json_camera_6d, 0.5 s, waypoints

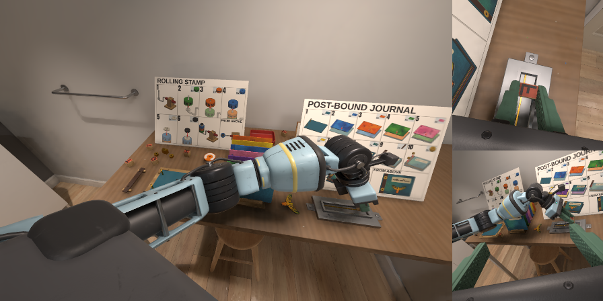R 366 165 23, -32 -36 87, 94 -2 34, 110. L 393 152 463, 56 69 45, -16 63 -76, 23. Base. Head 30 40. Camera 461, 0 -77 -64
{"right": {"position": [0.366, 0.165, 0.023], "rotation": [0.111, -0.932, -0.346, 0.940, -0.015, 0.342], "gripper": 0.110}, "left": {"position": [0.393, 0.152, 0.463], "rotation": [0.810, -0.357, -0.465, -0.160, 0.629, -0.761], "gripper": 0.023}, "base": [0.000, 0.000, 0.000], "head": [0.524, 0.695]}

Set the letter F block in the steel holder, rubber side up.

{"right": {"position": [0.367, 0.165, 0.023], "rotation": [0.111, -0.932, -0.346, 0.940, -0.015, 0.342], "gripper": 0.110}, "left": {"position": [0.409, 0.155, 0.461], "rotation": [0.810, -0.357, -0.465, -0.159, 0.630, -0.760], "gripper": 0.000}, "base": [0.000, 0.000, 0.000], "head": [0.523, 0.696]}
